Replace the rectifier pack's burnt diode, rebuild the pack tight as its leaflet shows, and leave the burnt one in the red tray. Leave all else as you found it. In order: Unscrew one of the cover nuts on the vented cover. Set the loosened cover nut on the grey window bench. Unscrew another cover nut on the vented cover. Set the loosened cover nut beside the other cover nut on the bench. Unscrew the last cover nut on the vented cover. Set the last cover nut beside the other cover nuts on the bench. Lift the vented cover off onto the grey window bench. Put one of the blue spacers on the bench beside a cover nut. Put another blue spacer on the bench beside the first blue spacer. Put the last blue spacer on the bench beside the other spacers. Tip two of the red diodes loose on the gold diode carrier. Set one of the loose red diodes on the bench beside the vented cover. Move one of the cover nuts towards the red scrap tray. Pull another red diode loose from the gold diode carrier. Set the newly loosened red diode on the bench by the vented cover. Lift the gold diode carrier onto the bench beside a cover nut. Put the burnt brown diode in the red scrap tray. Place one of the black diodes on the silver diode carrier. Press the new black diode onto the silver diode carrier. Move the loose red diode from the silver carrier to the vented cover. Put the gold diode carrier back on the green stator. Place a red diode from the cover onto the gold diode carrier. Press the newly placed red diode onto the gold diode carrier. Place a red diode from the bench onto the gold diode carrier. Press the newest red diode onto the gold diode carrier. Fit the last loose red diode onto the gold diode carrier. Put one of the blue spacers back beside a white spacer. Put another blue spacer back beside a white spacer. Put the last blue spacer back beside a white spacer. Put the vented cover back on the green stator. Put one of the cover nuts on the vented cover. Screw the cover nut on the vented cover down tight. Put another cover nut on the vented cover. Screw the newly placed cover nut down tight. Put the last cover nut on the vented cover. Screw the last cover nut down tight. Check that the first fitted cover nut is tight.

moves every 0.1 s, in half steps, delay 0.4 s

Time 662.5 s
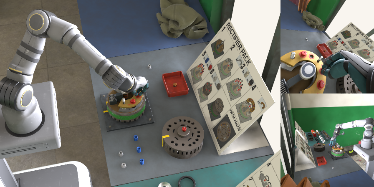C549 R489790497493599513585499552001t513532604i519546605m505546604e410725519

R510482497491500495500t500497500i500502500m499500500
R514484497491502495500t500495500i500504500m500503500
R516486494494502497500t500498500i500502500m500501500e503510508
R517488492494504497500t500496500i500503500m500503500
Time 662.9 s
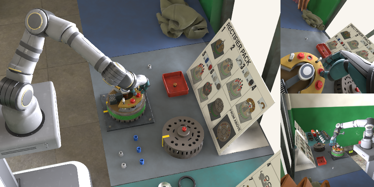C549 R490788497495599509585500552015t513526604i520553605m506555606e408725520

R519492492
R517494492498504498500t500498500
R514496495498502498500
hold
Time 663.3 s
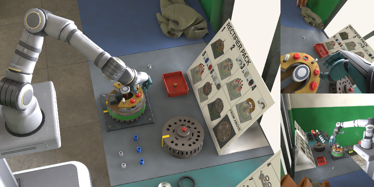C549 R492785496498600504586500552022t513522604i520557605m506557606e407725521

hold
hold
R509500491500504500500
R518500480500508500500
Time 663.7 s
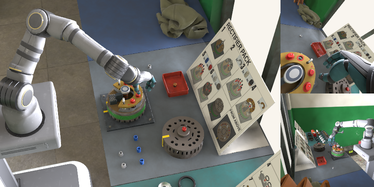C549 R495784495499600501587500550026t513520604i520558605m505559606e409727522

R533500465500512500500
R540500456500514500500
R547500451500518500500
R547500451500518500500
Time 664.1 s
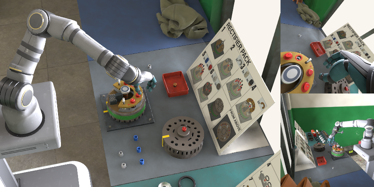C549 R496784494500600501587500549026t513520604i520559605m505559606e409727521

R549502451500520500500
R549502451500520498500
R549502451500522498500
R549502451500522498500
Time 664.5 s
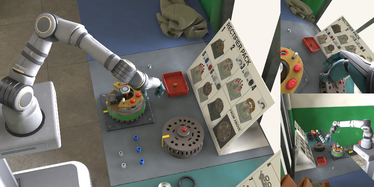C549 R503784486499600501592500540026t513520604i520559605m505559606e416729518

R549504453500524500500
R549508453500524500500
R550512455500526500500
R550518457500526498500
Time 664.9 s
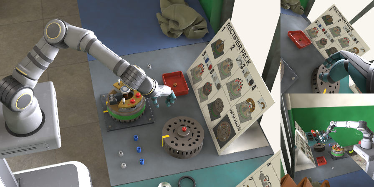C549 R513784477500600501596500528026t513520604i520559605m505559606e424732514

R550522459500524498500
R546526461500522498500m500499500
R533528470500514498500
R520530480t500501500i500499500
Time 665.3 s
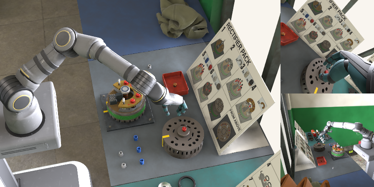C549 R522786468499600501599501512026t513520604i520559605m505559606e431737508

R509526491
R504520496
R500510498
hold
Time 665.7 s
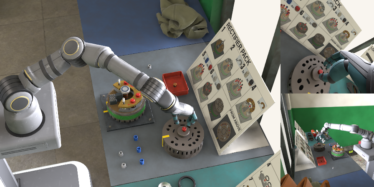C549 R529791462500600501600500500026t513520604i520559605m505558606e437743503

R500500500
hold
hold
R500500500
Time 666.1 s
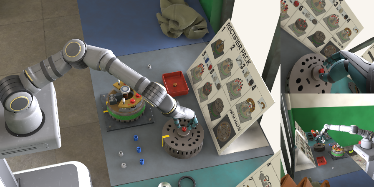C549 R530794461500600501600500500024t513521604i520558605m505558606e438745502

R500502500i500499500m500499500
R500506498
R502508498
R502510498t500501500m500499500
R502510500t501500500
Rt500504499i500497499m500497499
R500504498t500501500i500499500m500499500
R500502498
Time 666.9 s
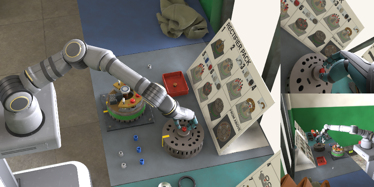C549 R530795461500600501600500500023t513521604i520557605m505557606e439746502

R500502498t500503500i500496500m500495500
Rt500504500i500495500
Ri500495500m500495500
Rt500503500i500496500m500496500
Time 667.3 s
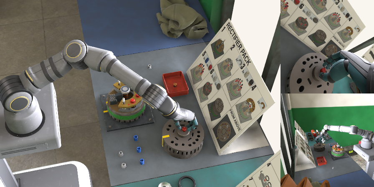C549 R530797461500600501600500500020t513523604i520555605m505555605e439746502

Rt500503500
Rt500502500
Rt500503499m500498499
Rt500507498i499497499m500496498
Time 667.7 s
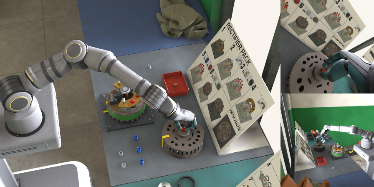C549 R530797461500600501600500500013t513526604i520551605m505551605e439746502

Rt500509497i499496498
Ri499495498m500495498
hold
Rt501508498
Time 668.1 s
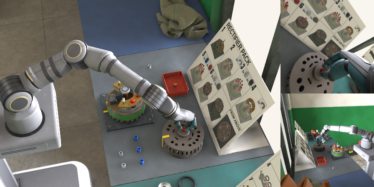C549 R530797461500600501600500500010t513527604i520549605m505549606e439746502

R500496500
R500492500i499496499
R500486498
R500480498
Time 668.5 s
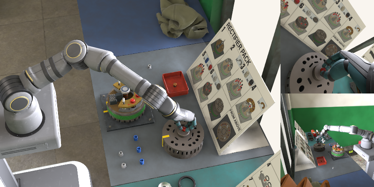C549 R530797461500600501600500500008t513528604i520549605m506549605e439746502

R494472505e497496506
R487466515500496500500
R477466527500494500500
R471470533500492500500
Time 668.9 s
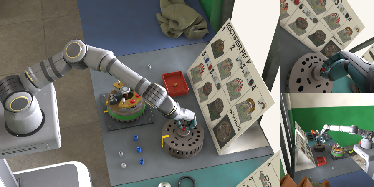C549 R530795461500600501600500500008t513528604i520549605m506548605e439746502

R468476537500490500500
R468478541500490502500
R466480542500490502500
R466482542500490502500
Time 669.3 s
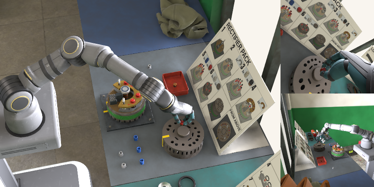C549 R528790464501600501600499502008t513528604i520549605m506548605e437744505

R466486540500490500500
R466486540500490500500
R466488542500490500500
R466488542500490502500
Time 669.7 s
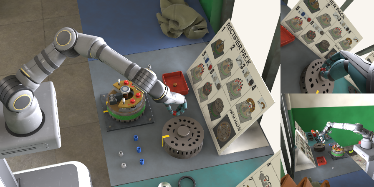C549 R521785473500600501600500510008t513528604i520549605m506548605e430738512

R466490542500490502500
R466492544500490502500
R468492543502492500500e465492528
R468492545502492500500
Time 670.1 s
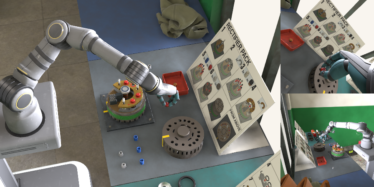C549 R515783479501600501599499515008t513528604i520549605m506548605e425735516

R468494543500492500500
R468494545500492502500
R468494543500492502500
R468496545500492502500
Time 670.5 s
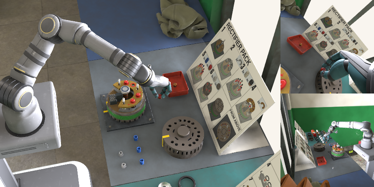C549 R509782488500600501598499521008t513528604i520549605m506548605e418732520

R468496543500492500500
R468496543500492500500
R468496541500492500500e460500518
R466498542500492502500
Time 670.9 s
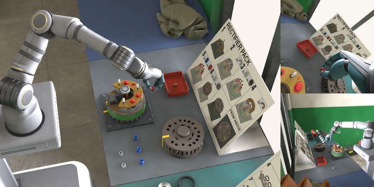C549 R503781496500600501597500526008t513528604i520549605m506548605e411731525

R464498538500492502500
R461498532500490500500
R460500522500492500500
R465506514500492500500
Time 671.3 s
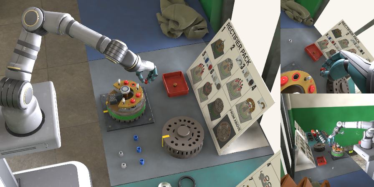C549 R497780505500600501595499531008t513528604i520549605m506548605e403730528

R473512507500494502500e479502506
R478516502
R482520502500498502500
R488522499
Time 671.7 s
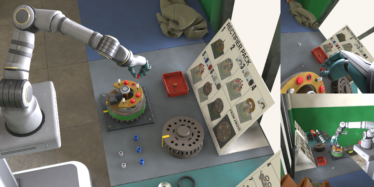C549 R489780510500600501593499536008t513528604i520549605m506548605e395729530

R494524499500498500500
R498524496
R500522496
R500518496
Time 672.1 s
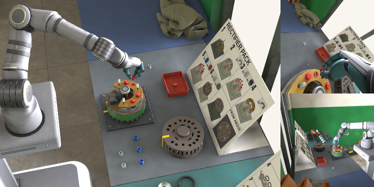C549 R485783511500600501592500538008t513528604i520549605m506548605e391730531

R502512496
hold
hold
hold
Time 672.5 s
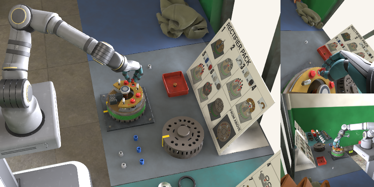C549 R484788511500600501592500539008t513528604i520549605m506548605e391730531

hold
R502502500502498500500
R502504500502494500500
R504504500500492500500
R504504500
R504506500500496500500e508504503
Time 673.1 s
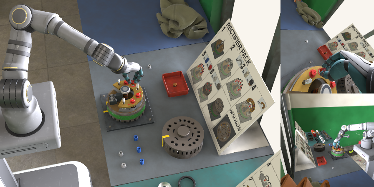C549 R484789511500600501592500539008t513528604i520549605m506548605e391730531

hold
R502506498500498500500
hold
R500504498
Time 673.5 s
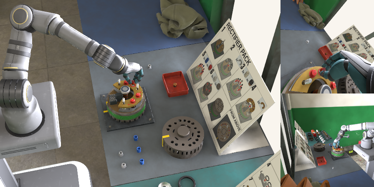C549 R485790511500600501591500542008t513528604i520549605m506548605e393729531

hold
R500504500498500502500
R502506500
hold
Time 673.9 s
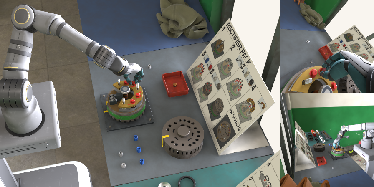C549 R485790511500600501590499543008t513528604i520549605m506548605e393730531

hold
hold
R502504500498500500500t501516495i499494498m499493497
R502506500496500502500t502524490i498490496m499489495
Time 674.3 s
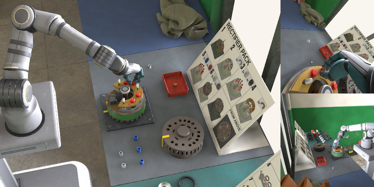C549 R485791511499600501590500543008t513528604i520548605m506548605e393730531

R500508500494500503500t502525489i498489496m499488494
R500508500492500503500t502525489i498488496
R500510500t502524489
R500512500494500503500t502522490i497490496
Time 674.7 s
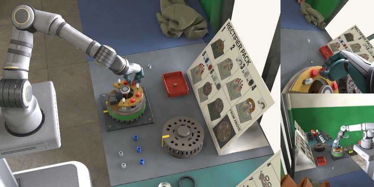C549 R485791511499600500590501543007t513528604i520548605m505548605e393730531

R500514500t501519492i497492497m499489495
Rt501516494i497494497m499491496
R500516498t501515495i498494498m499492497
hold
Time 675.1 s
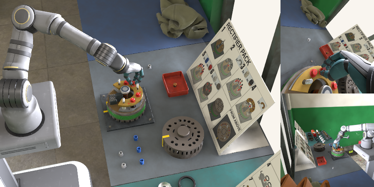C549 R485791511499600496590503543006t513529604i522547605m506548605e393731532

R502516498t501517494i498493498m499492497
R502516500t501518493
hold
Rm500494498
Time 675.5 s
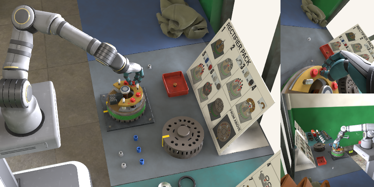C549 R485792511498600495590504543007t513528604i520548605m506547605e393732533

R502514500
Rt502520493i499492497
hold
hold
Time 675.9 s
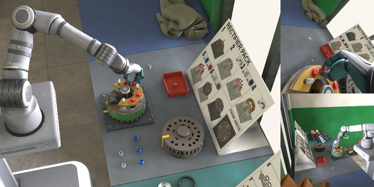C549 R485792511498600495590504543006t513528604i520548605m505546604e393732533

R502510500t501519493i498493497
R502506500t501517494i498494498m500496499
R502504500t501516494
R500500502t501512496i499496499m500497499
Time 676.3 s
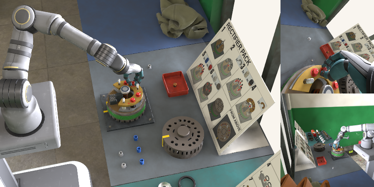C549 R485792511498600495590504543006t513528604i521547605m505546604e393732533

Rt500504499i500498499m500499499
Rt500499500i500500499m500500499
Rt500498500i500501499m500500499
Rt500498500i500502500m500501500
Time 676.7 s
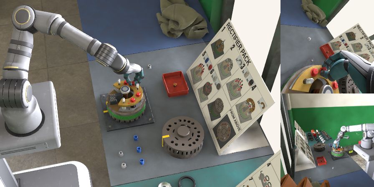C549 R485792511498600495590504543007t513528604i521548605m505547605e393732532

Rt500498500i500503500m500502500
R502500498t500496500i500506501m500506501
Rt500498500i500507501m500506501
Ri499507501m500505501
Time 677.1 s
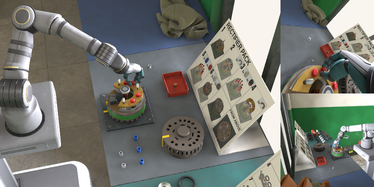C549 R485792511498600495590504543009t513526604i521549605m505547604e393732533

Ri499503500m500503500
Ri499500500
Rm500502500
Rm500501500
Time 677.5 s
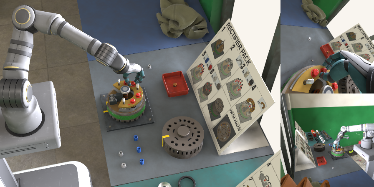C549 R485792511498600495590505543018t513523604i521555605m505553605e393731532

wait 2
R500498498502500500500
R500496498506500501500
R500492496510500501500t500505499i500497499m500498499
R500490496512500501500t501510498i500495499m500496499
R499488494512500501500t500502500i500499500m500499500
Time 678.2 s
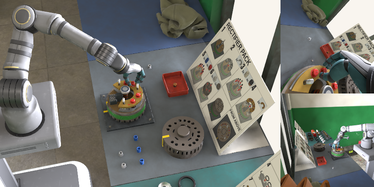C549 R485792511498600495590504543020t513523604i520556605m505555605e393731532

R500488496512500501500t500507498i500497499m500497499
R500490496510500501500t499494501i500502500m500502501
R500492496508500501500e505496493
Ri500503501
